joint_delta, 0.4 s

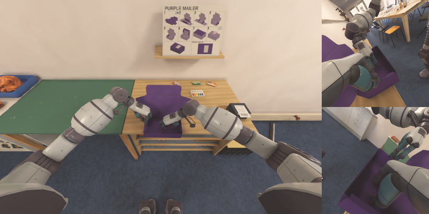R joints 39 42 -57 105 72 -58 -48, 514 -59 824, 9 2 -100, -2 100 2, 39, tips 21 28 153, 30 87 155, 6 88 154. L joints 33 38 -37 107 76 -79 -51, 521 110 902, -1 -2 -100, 3 100 -2, 0, tips 19 -54 152, 31 -61 154, 6 -60 153. Torso joints 567. Base. Head 0 50. Camera 102 0 1543, 64 0 -77, 0 -100 0

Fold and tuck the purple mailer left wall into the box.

R493499502489511512483506t506495501i500502500m500500500 L501499498496494502495501t506471486i498523489m501509495 T498 B500500500
